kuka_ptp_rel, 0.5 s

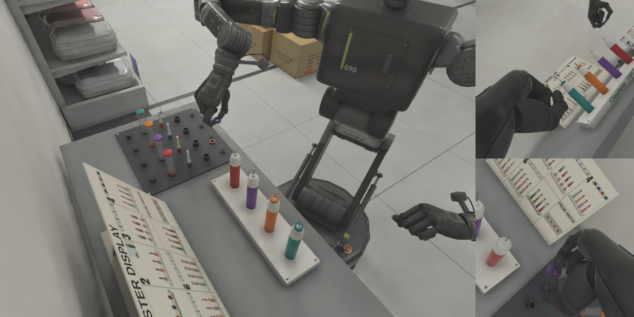R joints 90 75 -84 132 60 -72 60, 413 -274 206, 0 0 -100, 100 3 0, 8, tips 17 31 106, 18 62 108, 6 45 64, -10 42 57, -21 41 52. L joints 14 82 -51 110 29 39 19, 387 249 118, 55 -57 -61, -25 58 -77, 0, tips 35 -65 102, 21 -42 64, 6 -40 64, -10 -38 59, -22 -37 55. Torso joints 277. Base. Camera 916 159 741, -57 -40 -72, -59 80 2

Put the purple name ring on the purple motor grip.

R: PTP_REL {A1 1.23, A2 -17.58, A3 -1.03, A4 -7.57, A5 1.48, A6 3.60, A7 -6.96}
R: GRIP(4.1)
R: SET_thumb({thumb_x 0.9, thumb_y -0.7, thumb_z 0.2})
R: SET_index({index_x -0.6, index_y -0.9, index_z -1.5})
L: PTP_REL {A1 0.00, A2 0.16, A3 0.06, A4 0.15, A5 0.14, A6 -0.01, A7 -0.05}
SET_torso({t1 -0.8})
